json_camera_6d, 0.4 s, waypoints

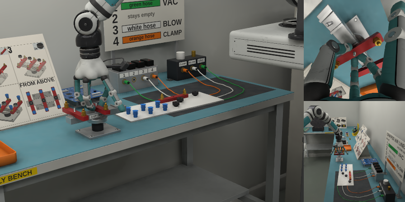R -173 13 1531, 5 96 29, -79 22 -57, 17, tips 0 -21 147, 100 -33 140, 8 12 145, -8 12 144, -98 -31 142. Camera 1399, -3 -96 -28
{"arm": {"position": [-0.173, 0.013, 1.531], "rotation": [0.607, 0.202, -0.769, -0.793, 0.216, -0.569], "gripper": 0.017, "thumb": [0.000, -0.021, 0.147], "index": [0.100, -0.033, 0.140], "middle": [0.008, 0.012, 0.145], "ring": [-0.008, 0.012, 0.144], "little": [-0.098, -0.031, 0.142]}}

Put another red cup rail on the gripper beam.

{"arm": {"position": [-0.171, -0.009, 1.527], "rotation": [0.607, 0.200, -0.769, -0.793, 0.219, -0.568], "gripper": 0.036, "thumb": [0.000, -0.026, 0.147], "index": [0.110, -0.035, 0.132], "middle": [0.016, 0.021, 0.147], "ring": [-0.015, 0.021, 0.147], "little": [-0.108, -0.035, 0.133]}}
